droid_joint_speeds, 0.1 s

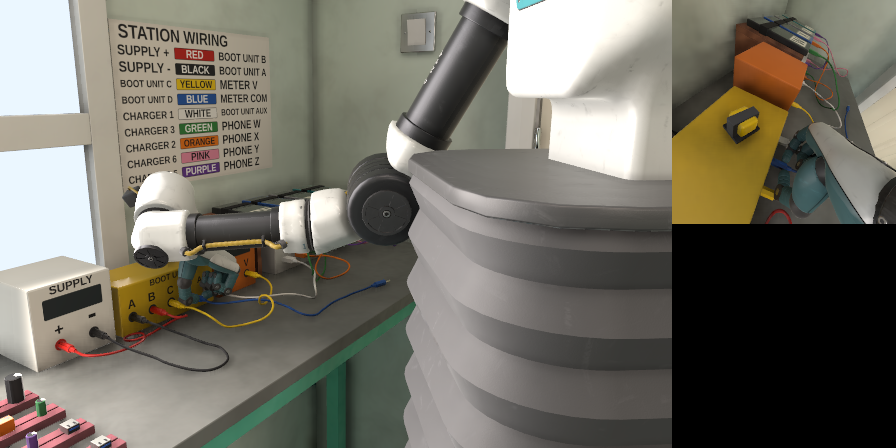R joints 20 13 65 -23 -96 129, 428 -456 20, 20 -11 -97, -64 -77 -4, 4, tips 15 33 106, 19 58 109, 7 45 62, -10 43 56, -22 42 51. Torso joints 433. Base. Camera 245 434 361, -5 -97 -23, -100 5 0

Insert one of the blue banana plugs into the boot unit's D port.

[-0.02, 0.02, 0.05, 0.08, -0.01, -0.03, 0.94, 0.000, 0.000, 0.000, -0.010, 0.016, -0.001, 0.000, 0.000, 0.000, 0.000, 0.000, 0.000, 0.000, 0.000, 0.000, 0.000, 0.000, 0.000, 0.00]
